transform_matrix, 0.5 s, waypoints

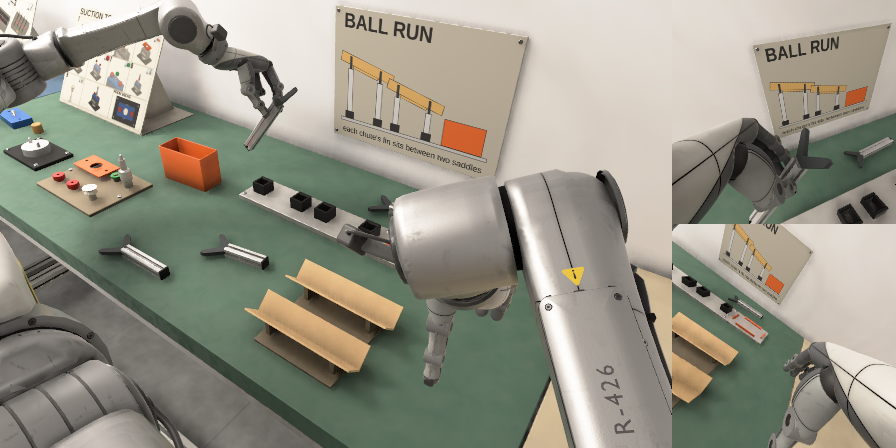R 409 -386 981, 0 0 -100, 100 0 0, 104, tips 9 -10 133, 25 112 135, 7 113 135, -11 113 131. L 720 191 998, 3 -43 -90, -100 -1 -2, 14, tips 16 -36 133, 26 -65 135, 7 -66 135, -11 -47 60. Base. Camera 41 -498 1387, 65 49 -58, 61 -79 1
right matrix: -0.001 1.000 -0.003 0.409 1.000 0.001 0.003 -0.386 0.003 -0.003 -1.000 0.981; gripper: 0.104; thumb: 0.009 -0.010 0.133; index: 0.025 0.112 0.135; middle: 0.007 0.113 0.135; ring: -0.011 0.113 0.131
left matrix: 0.004 -1.000 0.027 0.720 -0.904 -0.015 -0.428 0.191 0.428 -0.023 -0.903 0.998; gripper: 0.014; thumb: 0.016 -0.036 0.133; index: 0.026 -0.065 0.135; middle: 0.007 -0.066 0.135; ring: -0.011 -0.047 0.060
base: 0.000 0.000 0.000

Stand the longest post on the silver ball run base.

right matrix: 0.000 1.000 -0.002 0.409 1.000 0.000 0.002 -0.386 0.002 -0.002 -1.000 0.981
left matrix: 0.033 -0.999 0.039 0.704 -0.737 -0.050 -0.674 0.196 0.675 -0.007 -0.738 0.999; gripper: 0.000; thumb: 0.021 -0.072 0.117; index: 0.023 -0.047 0.127; middle: 0.006 -0.048 0.125
